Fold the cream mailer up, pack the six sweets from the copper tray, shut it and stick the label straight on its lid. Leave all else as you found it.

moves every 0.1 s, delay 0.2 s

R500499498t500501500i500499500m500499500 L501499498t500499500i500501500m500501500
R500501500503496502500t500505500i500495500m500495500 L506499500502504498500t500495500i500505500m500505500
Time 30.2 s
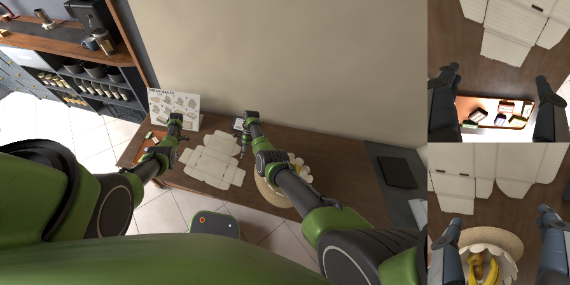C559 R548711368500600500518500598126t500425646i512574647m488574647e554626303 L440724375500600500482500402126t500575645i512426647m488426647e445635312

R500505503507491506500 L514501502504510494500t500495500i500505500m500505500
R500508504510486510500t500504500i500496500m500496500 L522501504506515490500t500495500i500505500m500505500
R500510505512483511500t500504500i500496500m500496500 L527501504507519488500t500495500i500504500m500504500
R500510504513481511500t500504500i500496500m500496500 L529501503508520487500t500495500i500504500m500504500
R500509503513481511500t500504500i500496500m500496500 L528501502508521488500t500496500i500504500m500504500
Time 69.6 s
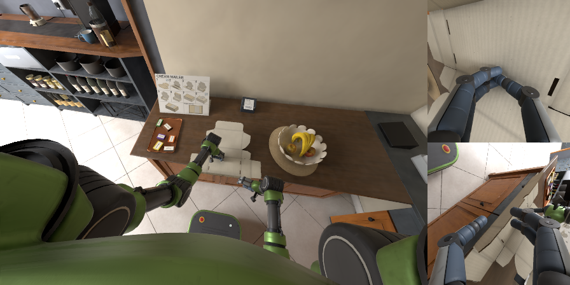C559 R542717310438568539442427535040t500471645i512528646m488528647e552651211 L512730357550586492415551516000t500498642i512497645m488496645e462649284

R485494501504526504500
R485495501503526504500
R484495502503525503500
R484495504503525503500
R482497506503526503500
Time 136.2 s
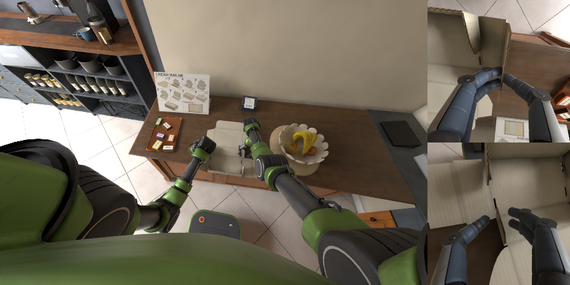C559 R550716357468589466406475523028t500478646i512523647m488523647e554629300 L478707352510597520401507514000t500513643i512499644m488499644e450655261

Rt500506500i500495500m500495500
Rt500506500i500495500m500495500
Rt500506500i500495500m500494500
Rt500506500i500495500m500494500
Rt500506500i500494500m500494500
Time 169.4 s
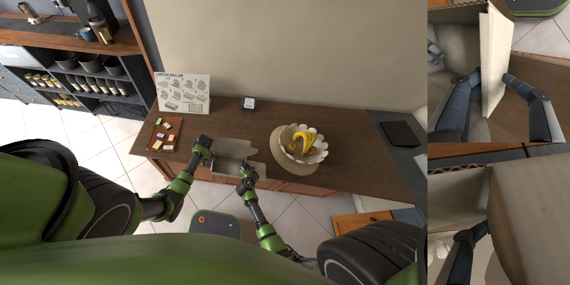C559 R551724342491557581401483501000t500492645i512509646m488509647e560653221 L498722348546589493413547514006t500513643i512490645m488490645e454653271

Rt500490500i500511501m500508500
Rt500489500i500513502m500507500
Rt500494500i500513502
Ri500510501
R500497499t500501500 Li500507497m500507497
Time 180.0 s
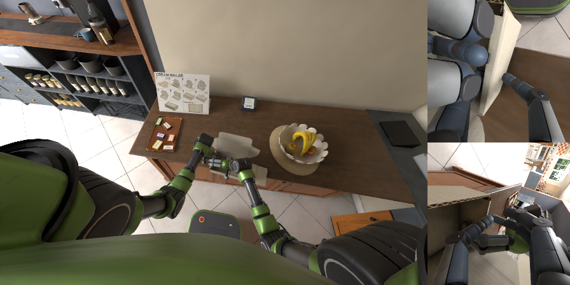C559 R497707339416546529447418478017t500483645i512518646m488518646e556655237 L499722352546588494413547513008t500514644i512491646m488487646e455653275

hold
Rt500465504
Rt500464504
hold
Lt500499500i500503499m500503499
Lt500499500i500501500m500501500
Lt500501500i500499500m500499500
Lt500503500i500498500m500498500
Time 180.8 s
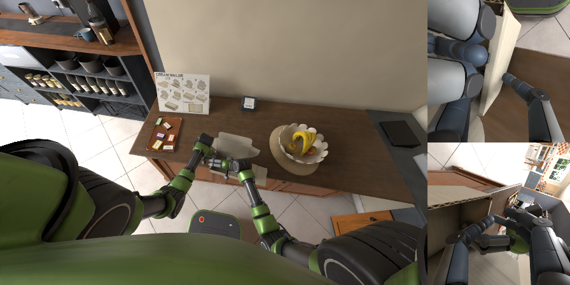C559 R497707339416546529447418478017t500484644i512518646m488518646e556655237 L499722352546588494413547513008t500514644i512491646m488487647e455653275

Lt500504500i500497500m500497500
hold
R500512498499500499500 Lt500501500i500498500m500498500
Lt500500501i500495500
Lt500501501
hold
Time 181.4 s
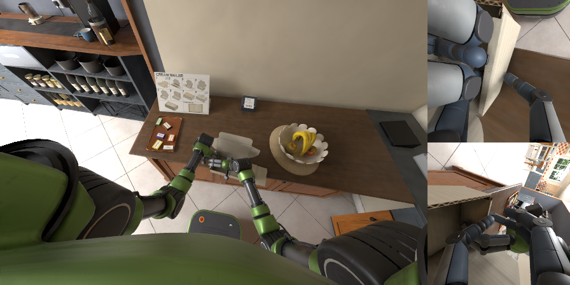C559 R497707339416546529447418477017t500484644i512518646m488518646e556655237 L499722351546588493413547513015t500517644i512487647m488483647e455653275

Li500498500
hold
Lt500501501
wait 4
L499501502
hold
hold
L499501502
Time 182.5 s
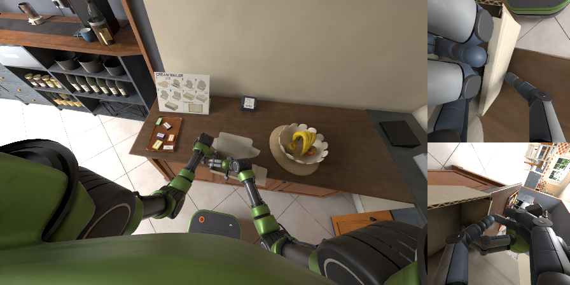C559 R497707339416546529447418477017t500484644i512518646m488518646e556655236 L499722352546588493413547513020t500519646i512482647m488482647e455653275

hold
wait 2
R499512498
Lt500498500i500501500m500502500
Lt500494500i500506500m500506500
hold
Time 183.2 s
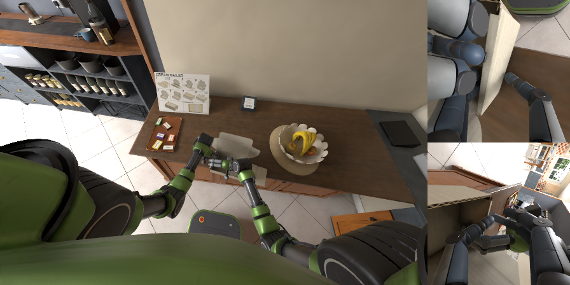C559 R497707339416546530447418477017t500484644i512518646m488518646e556655236 L498723352546588493413547513019t500519646i512482647m488482647e455653275

Lt500494500i500506500m500501500
Lt500494500i500506500m500500499
Lt500499499i500506500
Lt500496498i500502499m500505499
Lt500494497i500504497m500507498
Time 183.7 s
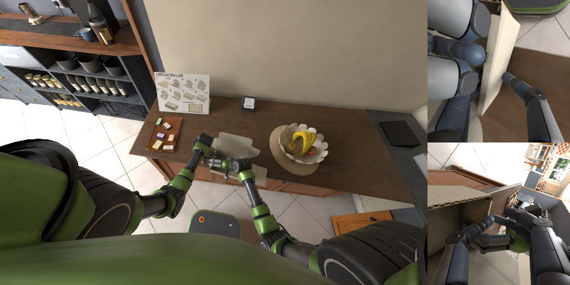C559 R497707339416546530447418477017t500484644i512518646m488518646e556655236 L498723352546588493413547513009t500513647i512488647m488484647e455653275

hold
R502505496497502499500
R505494493494505500500
R506489490490510501500
R505490487487514502500
R502489488486517503500t500509499
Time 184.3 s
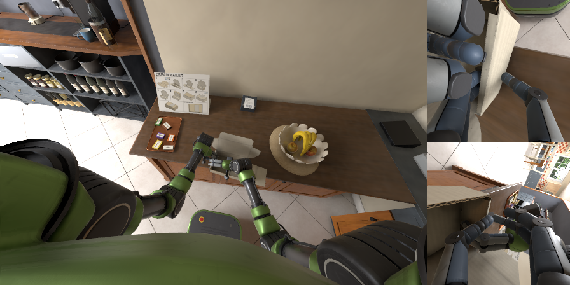C559 R498706338417547530447417481029t500471648i512518646m488518646e557655234 L499723352546588493413547513008t500512645i512489647m488485647e455653275

R502492485485519504500t500526498
R501493485485519504500t500526497
R500495485485520504500t500515497
R498497485486521503500
R497501484488522502500
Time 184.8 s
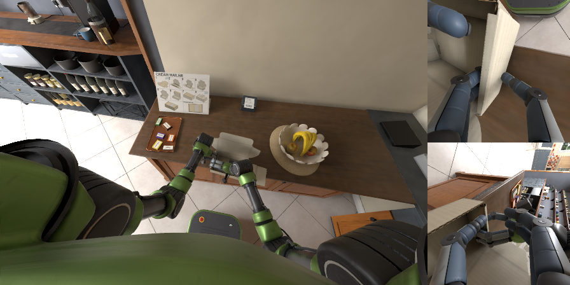C559 R499703333423550539449414508027t500474647i512518646m488518646e558655230 L498723351546588493413547513008t500512645i512489647m488485647e455653274

R495504482491523501500
R493508481494523499500t500501500
R490515485497521498500
R488527491498517498500
R490528499499511499500
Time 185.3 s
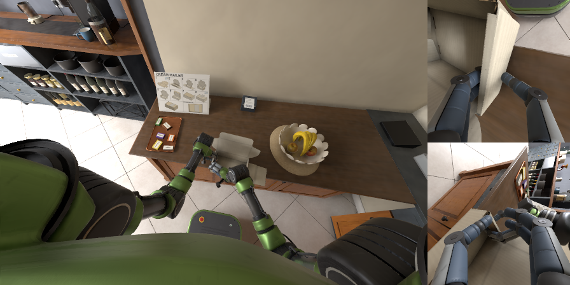C559 R498703327435555553458416536020t500480645i512518646m488518646e561654224 L499723351546588493413547513008t500512645i512489647m488485647e455653274

R494521505
R498510508
R501503510500501500500
R502501509
R502500509
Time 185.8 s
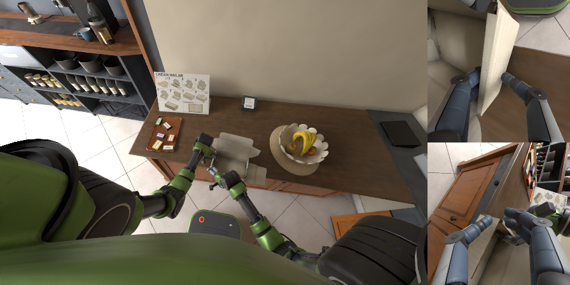C559 R495712327445557561463418543020t500481645i512518646m488518646e561654226 L499723351546588493413547513008t500512645i512489647m488485647e455653274

R502500507
hold
hold
hold
hold
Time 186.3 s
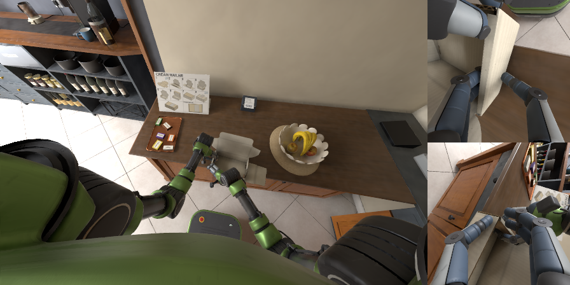C559 R496712330446557561463418544020t500481645i512518646m488518646e560654228 L499723352546588493413547513008t500512645i512489647m488485647e455653274

Lt500494498i500506498m500507498
Lt500491497i500508497m500509497
Li500509497m500510497
hold
Lt500491496
hold
Rt500500501
hold
Rt500491500i500508500m500508500
Rt500489500
Rt500489500
Rt500497500
Rt500501500
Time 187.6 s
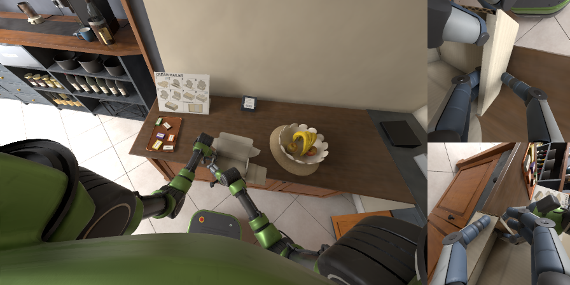C559 R496712330446557562463418544031t500474646i512523646m488523646e560654228 L499723351546588493412547513007t500511645i512489647m488486647e455653274

Rt500503500
R503495493499497498500
R510487483497493496500
R520480479494488493500
R528475482492483491500
R534474489491481488500
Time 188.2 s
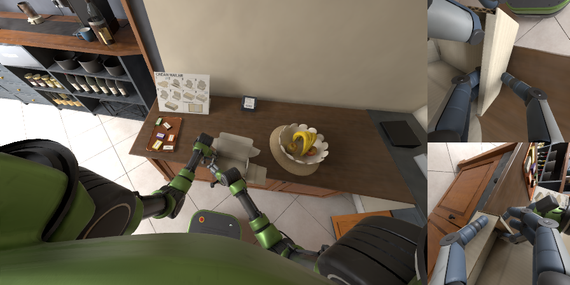C559 R497710327445559558459420543036t500473646i512526646m488526646e561654226 L499723351546588493413547513006t500511645i512489647m488486647e455653274

R539475494491480487500
R544478498493482484500
R549483501496484481500
R553489504500486478500
R555494505503488477500
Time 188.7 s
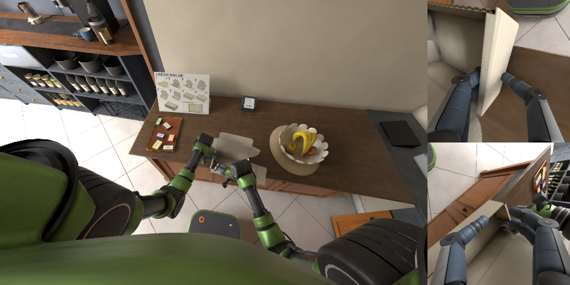C559 R512701323444574537437433538035t500473646i512526646m488526646e558654228 L499723351546588493412547513006t500511645i512489647m488486647e455653274

R556497506504489476500
R557497506504490476500
R557501511505491476500
R558507519507494478500
R554516526509497481500
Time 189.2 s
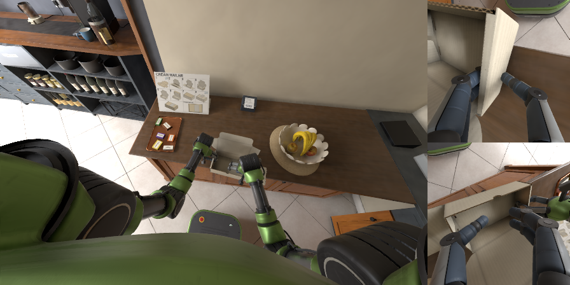C559 R534699326463587532414455524035t500473646i512526646m488526646e557654229 L498723351546588493412547513006t500511645i512489647m488486647e455653274

R547524529510500485500
R535530524509501489500 Lt500492497i500509496m500509496
R521534516
R510537508
R503538503
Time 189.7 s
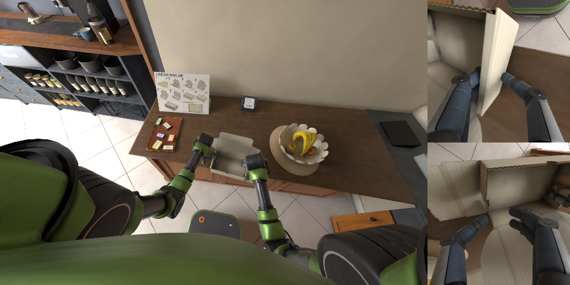C559 R553707335481590541405473517035t500473646i512526646m488526646e556655230 L498723351546588493412547513006t500512645i512489647m488486647e455653274

R501532501
R500521500
hold
hold
hold
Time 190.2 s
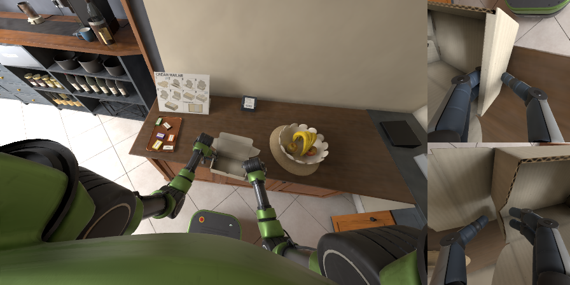C559 R555720337483589542405474517035t500473646i512526646m488526646e556655231 L498723351546588493412547513006t500512645i512489647m488486647e455653274

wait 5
R499500503t500506500i500495500m500495500
R499501505501499500500
R499502507501499499500t500506500
R499502507t500506500i500495500m500495500
R500501505501499499500t500506500
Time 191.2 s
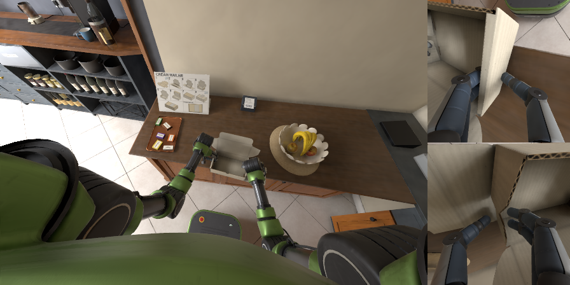C559 R555720338483589543405474517027t500478646i512522646m488522646e556655232 L498723351546588493412547513006t500512645i512489647m488486647e455653274

Rt500506500i500495500m500496500
Rt500506500i500495500m500495500
R500500499t500506500i500495500
R499501498503500499500t500506500i500495500m500495500
R499502497507500498500t500506500i500495500m500495500
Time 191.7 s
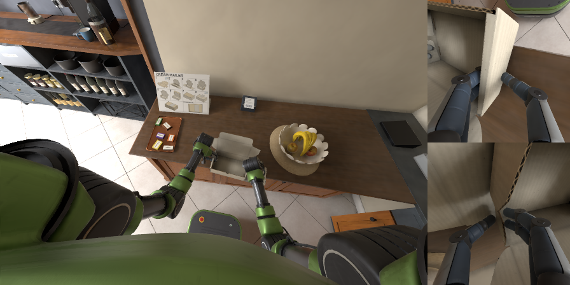C559 R555721340484589543404475515011t500487646i512515646m488516646e556655234 L498723351546588493412547513006t500512645i512489647m488486647e455653274

R498503495510500497500t500505500i500495500m500495500
R498503495511500497500i500495500m500495500
R498503495508500498500t500502499i500499500m500499500
Rt500513493i500491496m500491496
Rt500524486i500482491m500482491
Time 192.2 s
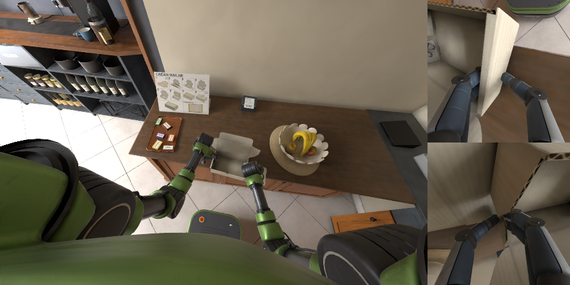C559 R554722339486584553404476513000t500493646i512510647m488511647e557654228 L498723351546588493412547513006t500512645i512489647m488486647e455653274

Rt500530479i500476486m500476486
Rt500528480m500477487
Rt500527481i500475486m500476487
Rt500527482
Lt500493498m500508497
Lt500494498i500508496m500507497
Li500507497m500507498
Lt500494498
Li500506497m500506498
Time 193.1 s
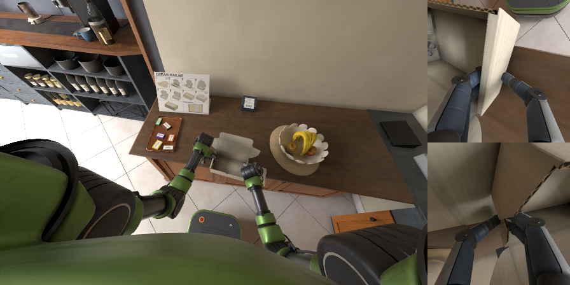C559 R554722339487583554404476513000t500496644i512510646m488510646e557654227 L498723351546589493412547513007t500512645i512490646m488486647e455653274

hold
Lt500495499
hold
Rt500526483
R500502500 Li500506498
R500504500
R500506500
R499507500
hold
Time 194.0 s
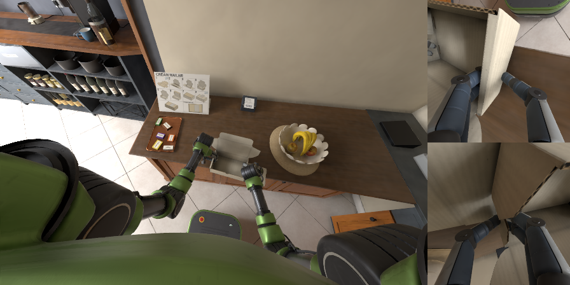C559 R554723339487583554404476512000t500496644i512510646m488510646e557654228 L499723352546588493412547513007t500512646i512489647m488486647e455653274

hold
hold
L502502499502500507500t500493498i500507497m500507498
L503503500504500514500t500489495i500511495m500511496
L504505500506500521500t500486494i500513494m500514495
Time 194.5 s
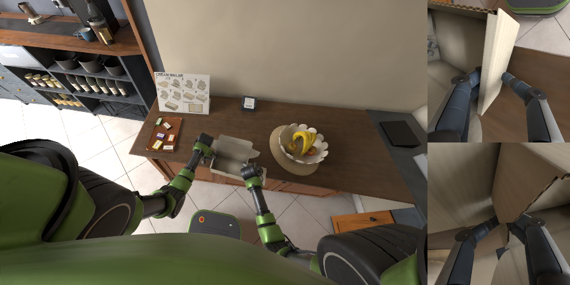C559 R554723339487583554404476512000t500496644i512510646m488509646e557654228 L499723352545589494412546513007t500512646i512489647m488486647e455653275

L504506500506500522500i500513494
L504505500505500517500m500513495
Rt500525484i500474485
L501505501
R500504501
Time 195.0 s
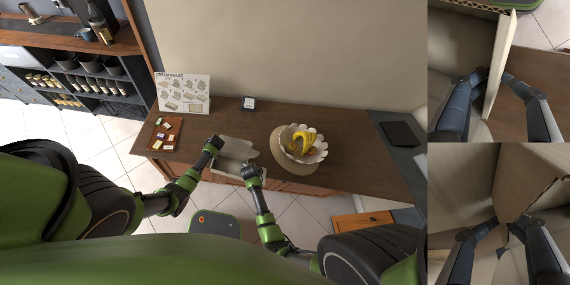C559 R554723340487583554404476512000t500496644i512510646m488510646e557654229 L499723352523597500404523516004t500511645i512491645m488488646e459652277

hold
hold
R501504504499498500500 L500504501499500496500
R501504507499497500500 L499503500498500492500
R502504510499495500500 L499503500497501489500
R502504511499495500500 L498502500496501488500
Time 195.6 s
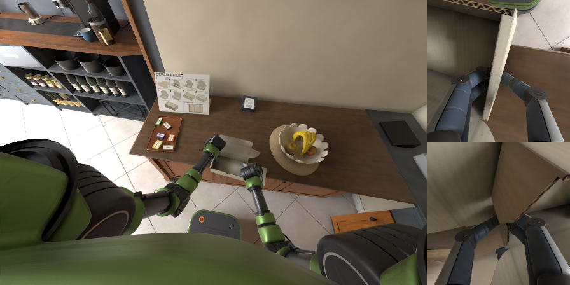C559 R555723340486583554403476511000t500496644i512510646m488509646e557655229 L499723352524597500404524516004t500511645i512491645m488488646e459652277

R502504511499495500500 L498501500496501488500
R502503511500495500500 L498501500496501488500
R502503510500495500500 L498500499496501488500
R501503510500495500500t500524485i500473484 L498499499496501488500
R501504507499496500500 L499499499
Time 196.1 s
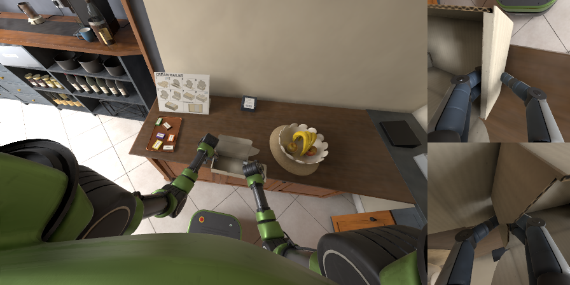C559 R555723343483583553403476505000t500496644i512510646m488509646e557655231 L499723352538592495409538515005t500510645i512489646m488488647e457652275

L500499500499501495500i500515493
L500499500
hold
hold
hold
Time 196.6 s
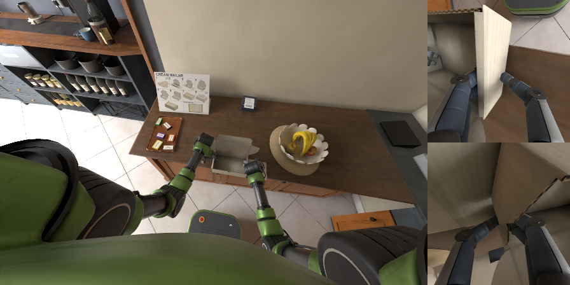C559 R556723346480583552403476501000t500496644i512510646m488509646e556655233 L499723352546589492413546515005t500510645i512488647m488488647e455653275

hold
L500499499
L500499498
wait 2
Lt500489495i500517492
hold
Rt500524486m500476487
Rt500518491i500479489m500481491
Rt500506497i500492497m500493497
Rt500499500i500501500m500501500
Rt500498500i500502500m500502500
